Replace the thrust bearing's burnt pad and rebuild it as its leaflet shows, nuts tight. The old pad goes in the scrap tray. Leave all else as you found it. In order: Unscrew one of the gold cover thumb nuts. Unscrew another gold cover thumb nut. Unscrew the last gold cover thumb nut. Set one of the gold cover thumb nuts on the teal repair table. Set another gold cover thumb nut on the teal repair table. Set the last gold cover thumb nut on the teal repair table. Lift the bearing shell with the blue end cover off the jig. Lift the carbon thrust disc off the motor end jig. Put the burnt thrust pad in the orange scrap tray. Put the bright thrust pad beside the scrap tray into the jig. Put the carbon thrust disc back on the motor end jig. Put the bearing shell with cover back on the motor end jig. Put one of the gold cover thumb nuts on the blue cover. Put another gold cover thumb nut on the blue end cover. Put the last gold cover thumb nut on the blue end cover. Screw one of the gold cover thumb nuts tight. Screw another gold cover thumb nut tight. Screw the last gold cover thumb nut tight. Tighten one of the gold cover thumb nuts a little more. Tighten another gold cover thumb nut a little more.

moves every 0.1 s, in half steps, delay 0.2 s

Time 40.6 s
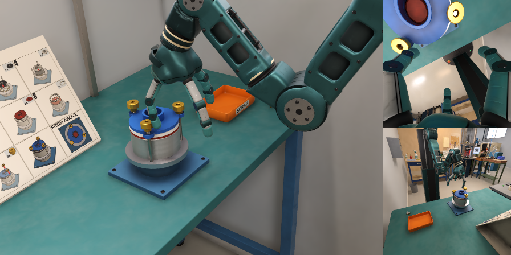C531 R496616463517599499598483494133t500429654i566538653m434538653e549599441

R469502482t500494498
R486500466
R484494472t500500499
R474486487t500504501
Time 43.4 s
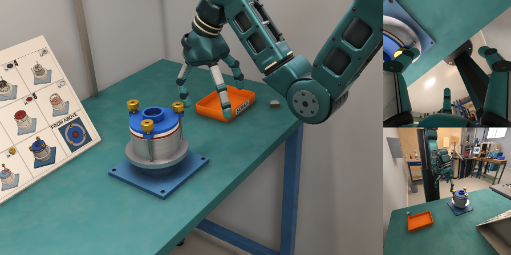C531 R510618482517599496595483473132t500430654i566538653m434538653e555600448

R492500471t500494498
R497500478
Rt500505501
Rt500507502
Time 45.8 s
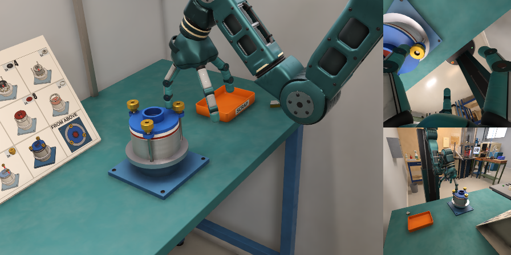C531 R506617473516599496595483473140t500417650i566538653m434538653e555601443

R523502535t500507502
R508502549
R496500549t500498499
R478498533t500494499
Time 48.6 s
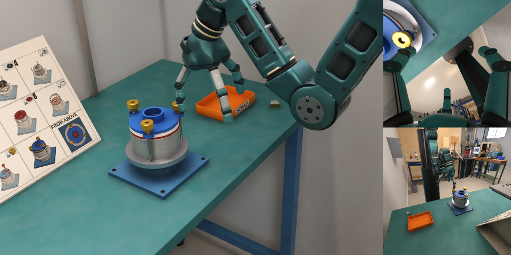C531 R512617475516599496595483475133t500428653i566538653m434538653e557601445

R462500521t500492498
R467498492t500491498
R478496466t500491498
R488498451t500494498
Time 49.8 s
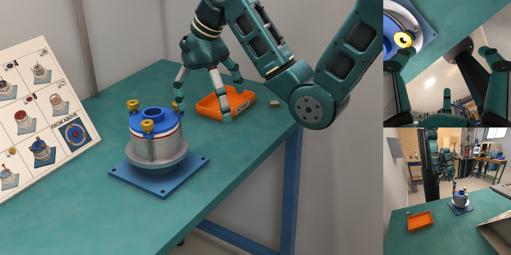C531 R511616475516599496595483475133t500429653i566538653m434538653e557601445

R464502521t500493498
R469502490t500492498
R478500468t500491498
R488498467t500493498
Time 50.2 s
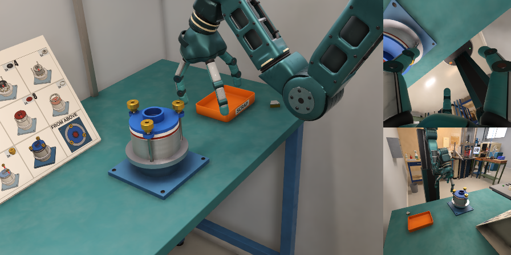C531 R508617482517599495595483473133t500429653i566538653m434538653e554599448

hold
Rt500505502
Rt500507503
R504500498t500509503
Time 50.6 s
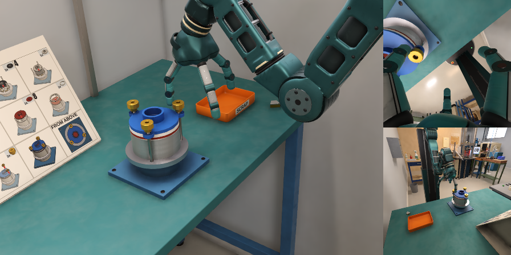C531 R505617478516599496594483472142t500415650i566538653m434538653e553600446

Rt500511503
R503500496t500513503
R503500479t500514504
R506502465t500515504
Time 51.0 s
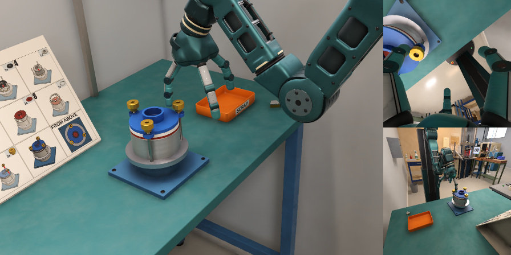C531 R505616478516599496595484473142t500415650i566538653m434538653e553600446

R522502467t500516504
R538500483t500516503
R537500509t500514502
R520500532t500504501
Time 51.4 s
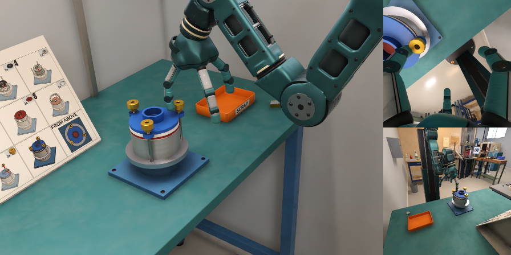C531 R507617473516599496595484474136t500424653i566538653m434538653e556602443

R505502544t500493499
R493500543t500491499
R477500527t500492498
R465502508t500493498
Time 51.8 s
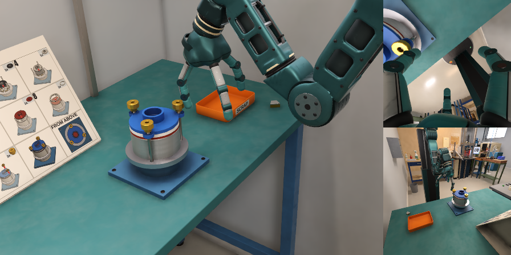C531 R512617479516599495595483473132t500430654i566538653m434538653e556601447

R472502485
R484502468
R481502474
R472500489
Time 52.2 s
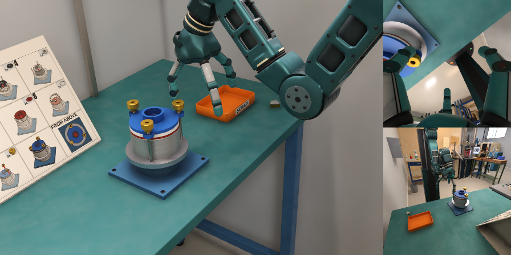C531 R506617480516599496595483472140t500418651i566538653m434538653e553599447

R478498501t500505502
hold
R499500504
R500500502
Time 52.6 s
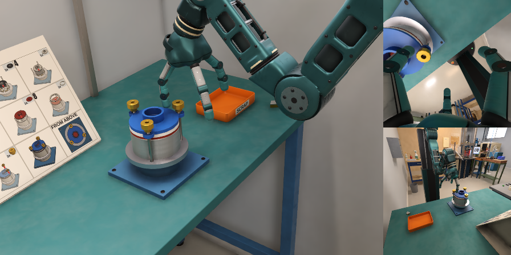C531 R502617478517599496595483473137t500422652i566538653m434538653e551598447

R500496500t500502500i498499500m502499500
R492480501t500508500i493496500m507496500
R484466504t500511500i490494500m510494500
R483474506500498502500t500510500i490494500m510494500
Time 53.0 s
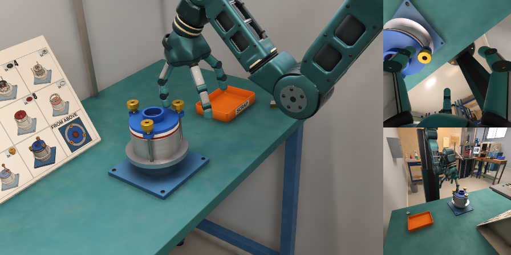C531 R502616479517599496595483473134t500425653i565538653m435538653e550598448

R484492504500496504500t500507500i490494500m510494500
R486502504501492506500t500504500i490494500m510494500
R486504504501492508500t500505500i490494500m510494500
R488504503501492508500t500506500i490494500m510494500
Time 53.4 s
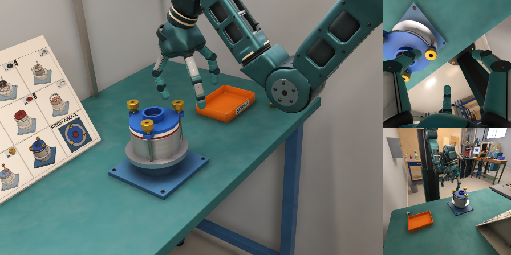C531 R498612480515599496596485475107t500436653i553530653m447530653e547596449

R488502503501490508500t500508500i490494500m510494500
R486502504501490508500t500509500i490494500m510494500
R486502504501490508500t500509500i490494500m510494500
R486504502501490508500t500509500i489494500m511494500
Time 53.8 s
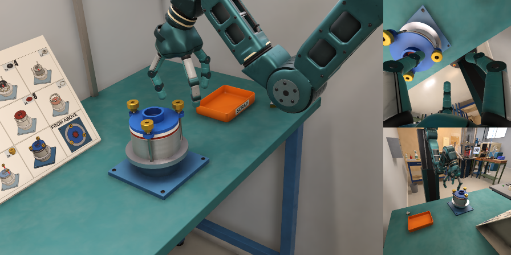C531 R495613481509600498598490482083t500444653i541523653m459524653e548596450

R488504501501490510500t500511500i489494500m511494500
R488504501501492508500t500512500i495497500m505497500
R488504503501492508500t500513500i495497500m505497500
R488504503501492506500t500513500
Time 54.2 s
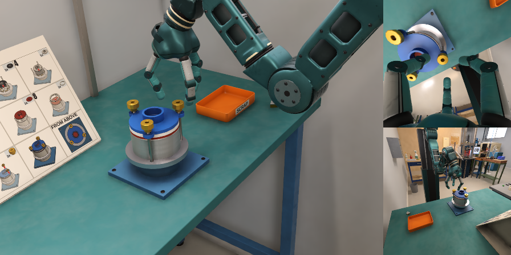C531 R492614481503600500599497489054t500459653i528516653m472516653e549597449

R488504503500494504500t500503499i494497499m506497499
Rt500505498i491495497m510495497
Rt500502500i499499500m501499500
Rt500506499i497498499m503498499
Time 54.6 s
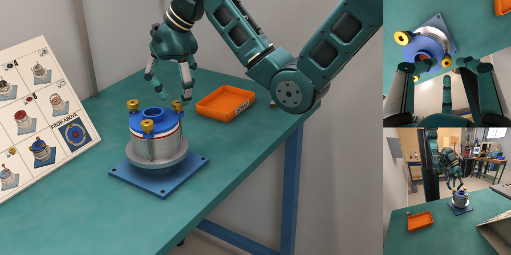C531 R490614482500600500600500493041t500468652i524514652m476514652e549597450

Rt500500501i504502501m496503501
Rt500501501
R500502500
R502508500
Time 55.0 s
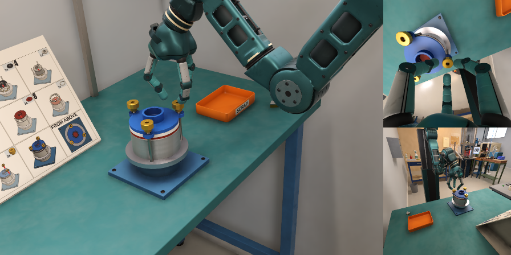C531 R490614482500600500600500493037t500471652i522513652m477513652e549597450

R502524500
R502538500
R502528498
R500512498
